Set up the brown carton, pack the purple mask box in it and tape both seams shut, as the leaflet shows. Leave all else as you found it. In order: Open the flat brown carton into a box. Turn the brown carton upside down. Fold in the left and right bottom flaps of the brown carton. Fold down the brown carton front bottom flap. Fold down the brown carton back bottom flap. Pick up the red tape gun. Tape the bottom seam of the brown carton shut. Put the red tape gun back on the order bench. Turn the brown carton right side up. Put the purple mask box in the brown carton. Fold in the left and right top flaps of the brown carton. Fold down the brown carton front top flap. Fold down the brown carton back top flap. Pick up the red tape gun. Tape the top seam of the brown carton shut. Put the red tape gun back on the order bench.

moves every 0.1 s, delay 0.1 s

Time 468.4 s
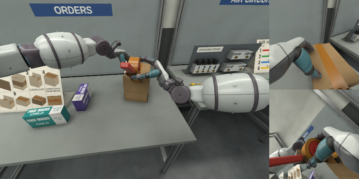C539 R499558373401500517515460590102t521495654i529618656m505618655e639534289 L485580420550586501489507401101t521503653i530382655m506382654e378530308 E500538

R501498504499500501500
R501497506 L500504500t500499500
R501497506498500500500 L500505500
R501498506498500500500
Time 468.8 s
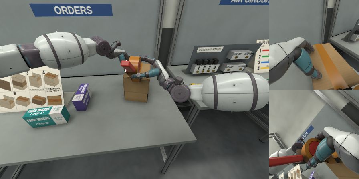C539 R499558375401500517516461591102t521495654i529618656m505618655e639534290 L485580420550586501489507401101t522503653i530382655m506381654e378531308 E500538

R501498506t501525503 L501506500
L501506500
hold
R501500502500501500500 Lt499500500m499501501
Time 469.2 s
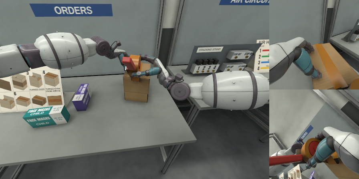C539 R499557377401500517515463592102t523495654i529618656m505618655e639533290 L485580420550586500489507401100t522502653i530382655m506381654e378531308 E500538

Re499496501
Rt498526503
hold
Lt498500500
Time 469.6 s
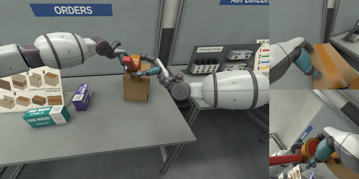C539 R499557377401500517516463592103t522494654i529618656m505618655e639532290 L485580420550586501489507401100t522502653i530382655m506381655e378531308 E500538

L501506500499500500500m498501500
hold
R500500503
Rt497526503m502490500 L500506501
hold
hold
Lm499502501
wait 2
R501501503 Lt498500500
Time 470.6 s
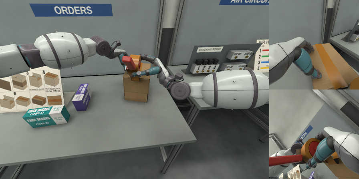C539 R499557377401500517516464592103t522494654i529617656m506617655e638532290 L485580420550586501489507401100t522502653i530382655m506381655e378531308 E500538

hold
R500501502
R500501502501500500500t496526503i500484502
R500501503
Lm499501500
hold
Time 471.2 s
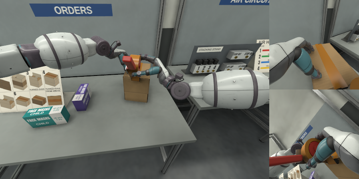C539 R499556377401500517516464592103t522494654i529617656m506617655e638532290 L485580421550586501489507401100t521502653i530382655m506382655e378531308 E500538

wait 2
Lm499502500
Lt498500499
Rt495527502
R500502503
R500504503 Lt498500500
R501506503
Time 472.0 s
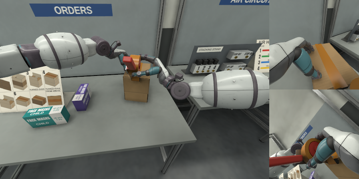C539 R499557377401500517516464592102t522494654i529616656m506617655e638532291 L485580421550586501489507401101t522502653i530382655m506381654e378531309 E500538

R501507503
R501506502
R500505502
R500504503
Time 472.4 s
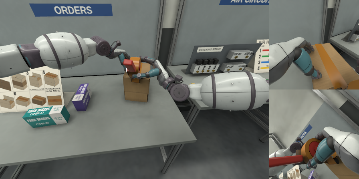C539 R499559377401500517516465592101t521494654i529616656m506616655e638534291 L485580421550586501489507401101t522502653i530382655m506381654e378531308 E500538

R500505503
R501505502 Lm499503501
R501506502 Lt497501500
R501505503
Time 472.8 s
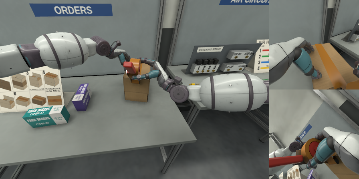C539 R499561377401500517516464592101t521494654i529616656m506616655e638535291 L485580421550586501489507401100t522502653i530382655m506381654e378531308 E500538

R501505503
R501505503
R501505503 Lm500503500
R501505503 Lt496501500m500504500
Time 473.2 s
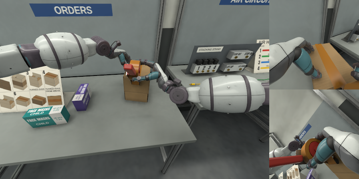C539 R499564377401500517516465592101t521494654i529616656m506616655e638536291 L485580421550586501489507401100t522502653i530382655m506381655e378531308 E500538

R501505503
R501505503
R501505502
R501505502 Lt499499500i500501500m500502500
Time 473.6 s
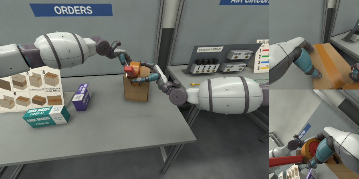C539 R499566377401500517516465592101t521494654i529616656m506616655e637537292 L485580421550586501489507401100t522502654i530382655m506382654e378531308 E500538

R501505503 Lt499495500i500503500
R501505503 Lt500492501i500505501m500503500
R501505502t498527503i500486501
R501506502 Lt498496500i500502500
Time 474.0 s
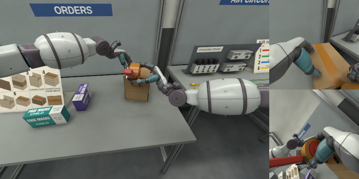C539 R499568378401500517516464592101t519494653i529616656m506616655e637539292 L485580420550586500489507401095t523499654i530385655m507381654e378531308 E500538

R500506502 Lt498499500i500499500m499502501
R500504502t500527503m501491500 Lt498500499i500498499
R501502503 Lt498501500
Li500498499m499501500
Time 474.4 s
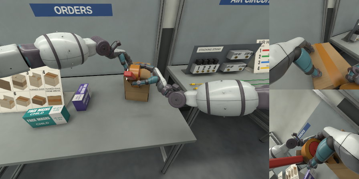C539 R499570378401500517516464592102t519494653i529616656m506617655e637540292 L485580420550586501489507401094t524498654i530385655m507381654e378531308 E500538

Lt498502500i500498500
Rt501527503
Lt498503499i500499500
hold
hold
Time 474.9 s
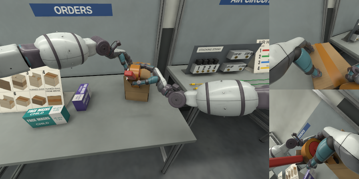C539 R500570378401500517516464592102t520494654i529616656m506617655e637540292 L485580420550586501489507401096t524499654i530383655m507382654e378531308 E500538

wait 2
R501499505498501501500
R501498508495501501500
R502498509494501501500 Li500499500
R502498509494501501500
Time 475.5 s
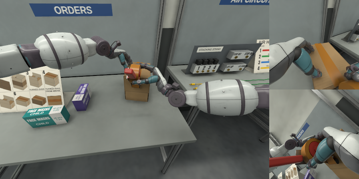C539 R500570379401500517516467593102t521494654i529616656m506616655e637540292 L485580421550586501489507401096t524499654i530383655m507382654e378531308 E500538

R502499510494500501500e499493501
R502498510494500501500
R502498509494501501500
R502499507494501501500
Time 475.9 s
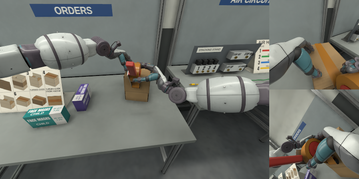C539 R500570383401500517517478596102t521494654i529616656m506616655e637538293 L485580421550586501489507401097t524499654i530382655m507381654e378531308 E500538

R502500507494501501500
R502500508494501501500
R501500508494501501500
R501500507494501501500
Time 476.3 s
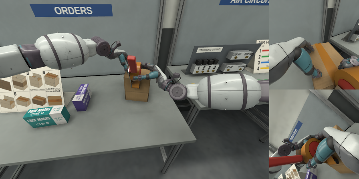C539 R501570385402500517517489598102t521494654i529616656m506616655e637536293 L485580421551586501489507401097t524499654i530382655m507381654e378531308 E500538

R501500505
hold
R501501503501500500500
hold
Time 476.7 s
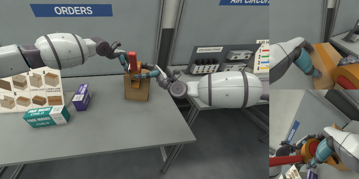C539 R501569387402500518518495598102t522494654i529616656m506616655e637535293 L485580421551586501489507401098t524499654i530382655m507381654e378531309 E500538

hold
R500501502
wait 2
L500501501500500500500
hold
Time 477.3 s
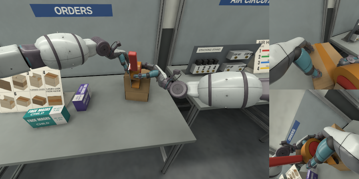C539 R501569387401500517517495598102t522494654i529616656m506616655e637536293 L485580421550586501489507401098t524499654i530382655m506381654e378531309 E500538

Lt498502500
hold
hold
L500500500
hold
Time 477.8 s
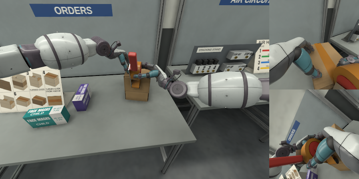C539 R501569387402499517517495598101t521494654i529616656m506617656e637536292 L485580421550586501489507401099t523501654i530382655m506382654e378531308 E500538

hold
hold
R500499499
R500498497t503527503 Lt499501500m500499500
R499496493499501500500 Lt499503500i500498500m500498500
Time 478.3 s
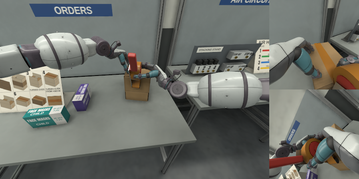C539 R501569387402500517517494598101t519495654i530616656m506617655e637536292 L485580421550586501489507401099t522501654i530382655m506382654e378531308 E500538

R499493489 Lt499504500i500497500m500497500
R498491485498500500500 L499501499m500497500
R498490482497500501500 L498501499m500497500
R497489480 L496496499t499501499
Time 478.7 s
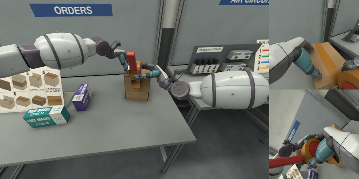C539 R501567382402500518518497598101t519495654i530617656m506618655e638533290 L485580420550586501489507401105t522505654i530379655m506379654e378531308 E500538

R496489479498499500500t505526504m500490500 L494490500i500502500m500502500
R495490479497497499500e505486493 L491484501t500496500i500505500m500507500
R495491481498495499500 L490481501t500493500i500508500m500510500e496493497
R495495484499493498500 L488480502500500499500t500490500i500510500m500511500
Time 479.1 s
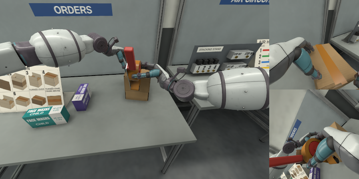C539 R499562373401501516516500599103t521494654i529618656m505618655e640527287 L482575420551586501489507401101t521504653i530383655m506383654e376529307 E500538

R495497488500491497500 L488476504501499498500t500489500i500510500m500511500
R495503491500489495500 L488479503502498496500t500489500i500511500m500511500
R495503494500488495500t502526503i499484502 L489477504504498494500t500489500i500511500m500511500e489497491
R496505496501489495500 L491481504504498493500t500489500i500511500m500506500
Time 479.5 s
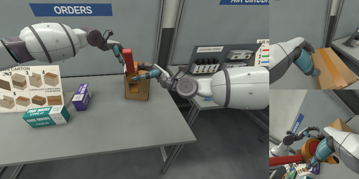C539 R497563367400506503503500600103t522494654i529618655m505618655e642528285 L477566422554584504491510401074t521490653i530396655m506397654e373528305 E500538

R496505497502489495500 L493484504504497492500t500491500i500505500m500505500
R497508500501491495500e503533498 L495492503504497493500t500497500i500504500m500504500
R498506504501494496500e496498506 L496492503504498493500t500498500e492504495
R498504502502494497500e489465512 L496494502503498494500t500495500i500505500
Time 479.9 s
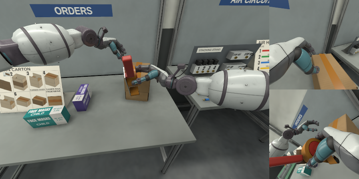C539 R495566366401513490489498599102t521496654i529618656m505618655e644540284 L475561424561578510496516401058t521481653i530403655m506403654e369530302 E500538

R497500500502494497500 L496491502504498494500t500501500i500501500e494501495
R497504498501494496500 L497494500504498495500t500499500i500499500
R497508500501493495500 L498498501504498493500i500498500
R494505502503490494500 L498490505507497490500
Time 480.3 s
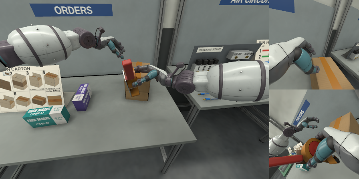C539 R494568366404519481480496598102t521496654i529618656m505618655e640526288 L474556425568572517501522402055t521480653i530405655m506405654e367530300 E500538

R492510501503488491500e471457519 L495493505508496487500
R491510501504488490500 L495492504510496486500
R491510500505489490500e475473515 L498494503510497486500
R492509500505490490500e479480512 L500495503510498486500
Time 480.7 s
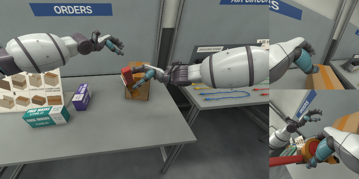C539 R492572366411532467463494593102t521496654i529618656m505618655e629510295 L473552427578556528510533406054t521479653i530405655m506405654e364536297 E500538

R493510500505492489500e481484511 L500496503511499486500
R492510500505493489500e482485509 L499498503511499487500
R490507499506494489500e483485508 L497496502511500488500t500497500i500504500m500503500
R491509497506495489500e484486507 L496500501511501490500t500495500i500505500m500505500
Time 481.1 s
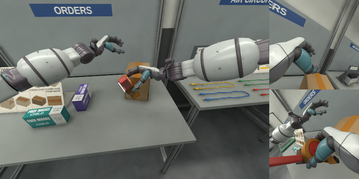C539 R488578365421547460452494587102t521496654i529618656m505618655e621503300 L473549429586536536519544412054t521479653i530405655m506405654e364555295 E500538

R490506498506496490500 L496495500511502492500t500495500i500506500
R492508498506497489500 L497500498510502494500t500495500i500506500m500505500
R491507498506498489500 L496498498511503495500t500496500i500506500m500504500
R490507498506498488500 L495498497510505496500t500496500i500506500m500504500
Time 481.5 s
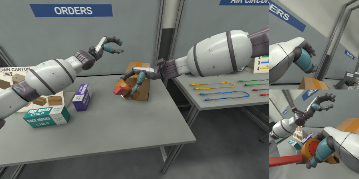C539 R485583365432562461446494584102t521496654i529618656m505618655e613497303 L471548429590522538521555419042t522474653i530412655m506411654e366570294 E500538

R490508498506499488500 L495497497510506498500t500496500i500506500m500504500
R490508498506501488500 L495497496510506500500t500496500i500506500m500504500
R491509497506502488500t501524503i499483502m502489500 L494498495510507502500t500496500i500506500m500504500
R491508498506502488500 L493497493510508503500t500495500i500506500m500504500
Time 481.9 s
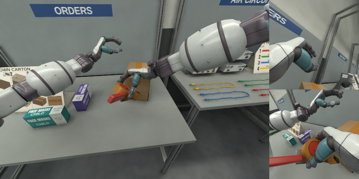C539 R482587364442574466445496583102t521496654i529618656m505618655e603487304 L470547427593516534516565426032t522470653i530419655m506415654e366568294 E500538

R491508498506503488500 L492497492510508504500t500495500i500506500m500504500
R491509498506504487500 L492498492510508505500t500495500i500506500m500504500
R490508499506505487500 L492497492510509506500t500495500i500506500m500504500
R490508500506506488500e459476498 L492497491509509506500t500495500i500506500m500504500
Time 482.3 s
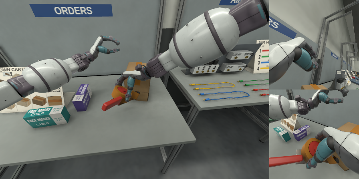C539 R478592364457587476449498586103t521495654i529618656m505618655e590477304 L466545424595517525503578437019t522463653i530427655m506421654e365561295 E500538

R492509501506507488500e465483499 L492497490509509507500t499495500i500506500m500504500
R493511500505508486500e468489501 L493498489510509508500t499495499i500506499m500504500
R493511501504508486500 L492496488510509508500t500495500m500504500
R492512501504508487500e470498505 L491498488510510509500t500495500m500505500
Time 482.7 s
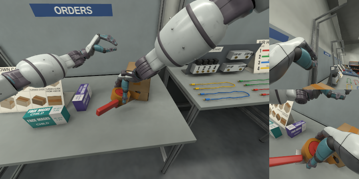C539 R475596365469594486457499590102t521495654i529618656m505618655e576469304 L463544419596523517489584448009t521458653i530433655m506425654e364554297 E500538

R491512502505509487500e476505508 L490498487510510509500i500501500m500505500
R493515503504509488500e478510511 L491498487510510509500t500495500m500505500
R494516503504508489500e480514513 L491498487510510509500t500495500m500505500
R494517503503507491500e485519514 L491498487510510508500t500495500m500505500
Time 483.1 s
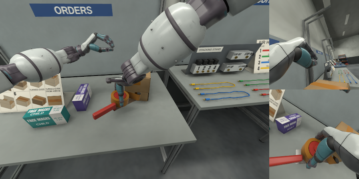C539 R473603366488599496470501596102t521495654i529618656m506618655e565470307 L459544413594534507470589465000t521453653i530435655m506432654e365548298 E500538

R494518502502506493500e491523515 L491498487510509508500t500495498i500504499m500501499
R496518501502504495500e498527516 L492499487509509507500t502485495i499510497m500504498
R497517501502503496500e503529516 L492496488508508506500t503477491i499516494m500506497
R498518501501502497500e508531515 L494498489507507506500t504471488i499519491m500508496
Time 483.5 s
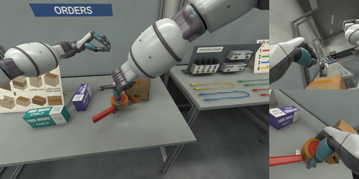C539 R471610367497600499478500597102t522495654i529618656m506618655e561479314 L455544407590543502458589481000t521449653i530436655m506435653e366543299 E500538

R499518501t499524503e511533514 L494499490507507505500t504473488
R500516500e515533512 L494499491506506504500t504477490i498516492m500504498
R500514500500501500500e515531510 L495498492505505503500t504477489i496516492m501505498
R500513499e512527508 L496499492504505503500t504476489i496518492
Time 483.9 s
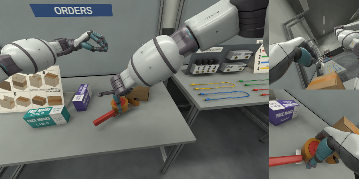C539 R471618368500600500480500598103t521495654i529618656m506618655e565493320 L452544403587549498451587494000t521445652i533437654m506438652e366541299 E500538

R500510500 L496499494503504502500i498519491
R500508500e508517504 L497499495503503501500
R500507499e510519504 L497500496502502501500t506475489m500506497
R501504499e510517503 L498500497501502501500
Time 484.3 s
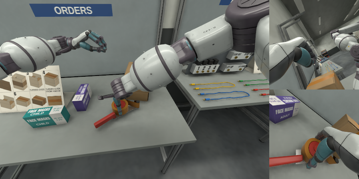C539 R471624367500600500480500598103t521495654i529618656m506618655e569502322 L450544400585552496448585502000t519446652i526435655m506437653e366539300 E500538

R500501500 L499499499501501501500
R500500499500499501500 L500500499
hold
R500499500500500500500
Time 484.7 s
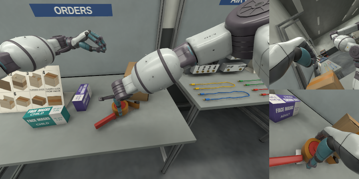C539 R471625367500600500480500598103t521495654i529618656m506618655e572507323 L450544400585553496447585503000t518446652i526435655m506438653e366539299 E500538

hold
R500499499
R500500498
R500501498
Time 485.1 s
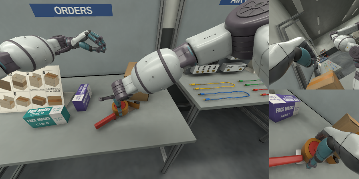C539 R471625367500600500480500598103t521495654i529618656m506618655e572507323 L450544400585553496447585503000t518446652i526435655m506438653e366539299 E500538

R500502499
R500501499
R500501500
hold
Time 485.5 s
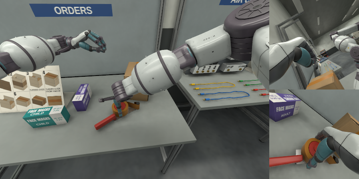C539 R471626367500600500480500598103t521495654i529618656m506618655e572508323 L450544400585553496447585503000t518446652i526435655m506438653e366539299 E500538

R501500500
hold
R500501499
hold
R500499500
hold
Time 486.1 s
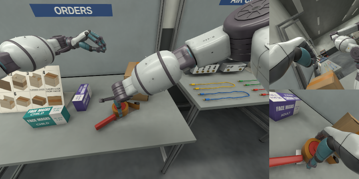C539 R471627367500600500480500598103t521495654i529618656m506618655e572509324 L450544400585553496447585503000t518446652i526435655m506438653e366539300 E500538

Rt501524503m501489500
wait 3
R500500500t501520503i499486502m501491500
Rt500508502i500494501m500496500
Rt500499500i500500501m500501500
Ri500501500
Rm500501500
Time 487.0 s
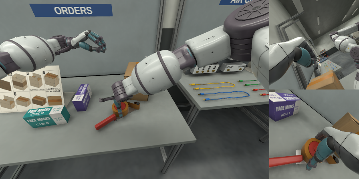C539 R471627367500600500480500598108t521491653i529621656m505619656e572509324 L450544400585553496447585503000t518446652i526435655m506438653e366539300 E500538

Rt500502500i500499500m500501500
Rt501500500i500500501m500502500
Rt500495498i500505499m500508500
Rt501489495i500510497m500513498
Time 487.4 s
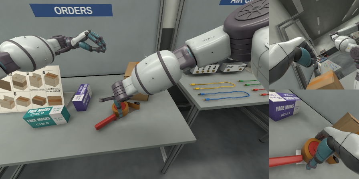C539 R471627367500600500480500598110t521492653i530623655m505621656e572509324 L450544400585553496447585503000t518446652i526435655m506438653e366539300 E500538

Rt500490496i500511496
Rt500495498i500507497
Ri500502499
Rt500501501
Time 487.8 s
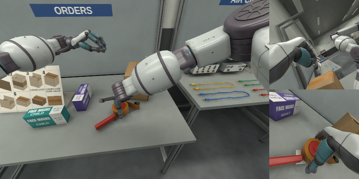C539 R471627367500600500480500598119t521482650i530633652m505633654e572509324 L450544400585553496447585503000t518446652i526435655m506438653e366539300 E500538

hold
hold
R500498500
R500495500
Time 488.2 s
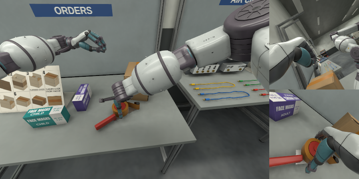C539 R471627367500600500480500598119t521483650i530633652m505633654e572509324 L450544400585553496447585503000t518446652i526435655m506438653e366539300 E500538

R499490500
R500485500t500502501i500498501m501498501
R500480499t500505502i500495502m501494501
R501476499t500505502i500495502m500494501e503482494
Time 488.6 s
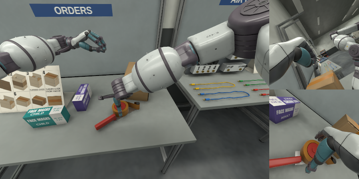C539 R471623367500600500480500598119t521483651i530633652m505633654e573506323 L450544400585553496447585503000t518446652i526435655m506438653e366539300 E500538

R502472499501499500500t500505502i500496502m500494500
R504469499502497501500m500495500e511478490
R507469498503495501500i500496501m500495500
R510469497505493502500t500505500i500496500m500495500
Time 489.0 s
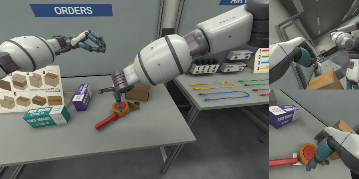C539 R472610367499600503477497597115t521490653i529626655m506625654e576499320 L450544400585553496447585503000t518446652i526435655m506438653e366539300 E500538

R513471496507491503500t500506500m500495500
R515474496508489504500t500505500m500495500e544506486
R517477497509487504500t500505500i501504498m500495500
R520479497509486505500t500506500i501505498m500495500
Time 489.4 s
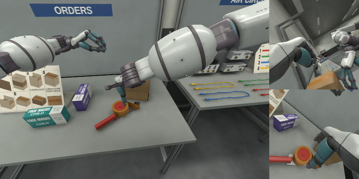C539 R477597365494599513464486592102t521496653i529618657m506618654e590495314 L450543400585553496447585503000t518446652i526435655m506438653e366538300 E500538

R521480497510485505500t500506500i501509497m500495500
R521483497510485506500t500505500m500495500
R522485499510484507500t500505500m500495500
R523486502510484507500t500505500i500507498m500495500
